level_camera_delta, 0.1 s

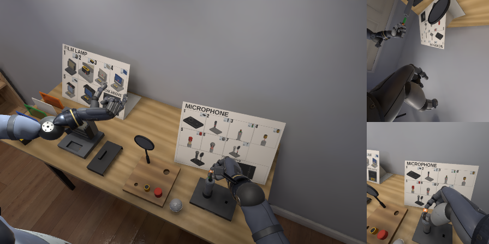R 109 743 368, -52 82 24, 40 -1 91, 2, tips 15 34 124, 16 58 125, 7 45 64, -10 42 56, -22 41 51. L -228 555 565, 39 -31 87, -89 -36 27, 39, tips 16 -10 124, 15 -84 125, 6 -43 74, -10 -40 66, -22 -40 59. Camera 1776, 1 78 62, 100 -1 0

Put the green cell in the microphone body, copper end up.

R505504500500500500498t501514495i502488495m500500500r500500500l500500500 L500500500500500500499t500500500i500500500m500500500r500500500l500500500
